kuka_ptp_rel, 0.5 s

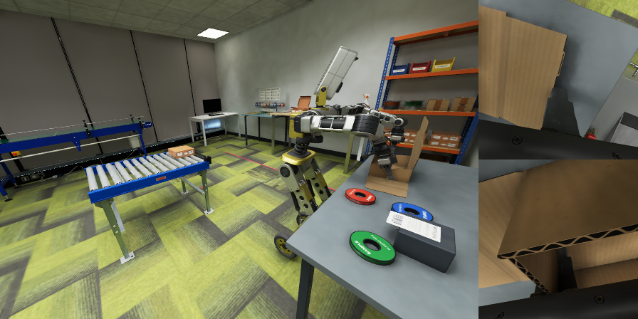R joints 96 11 -115 103 63 -66 96, 450 8 818, 42 4 -91, -9 100 0, 3. L joints 94 80 -107 99 96 -74 24, 395 412 831, 1 -13 -99, -11 98 -13, 0. Torso joints 351. Base. Camera 516 -1115 1282, -70 62 -36, 68 73 -6

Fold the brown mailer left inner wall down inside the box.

R: GRIP(0.0)
L: PTP_REL {A1 -5.20, A2 2.39, A3 2.20, A4 -10.93, A5 23.80, A6 2.46, A7 -20.74}
